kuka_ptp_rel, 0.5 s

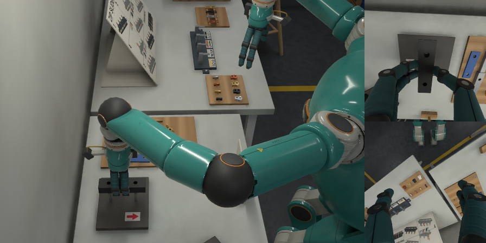R joints 126 50 -50 113 116 -111 10, 369 -53 241, 0 0 -100, 0 100 0, 126, tips 0 -75 146, 12 74 147, -12 74 147. L joints 132 97 -107 93 -73 82 -40, 507 444 91, 0 0 -100, 51 -86 0, 24, tips 0 22 145, 12 -19 146, -12 -19 146. Torso joints 363. Camera 79 996 971, 32 -65 -69, -88 -47 3

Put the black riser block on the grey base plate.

L: PTP_REL {A1 -0.93, A2 -0.20, A3 -0.18, A4 0.04, A5 -0.16, A6 -1.12, A7 -0.05}
L: GRIP(9.0)
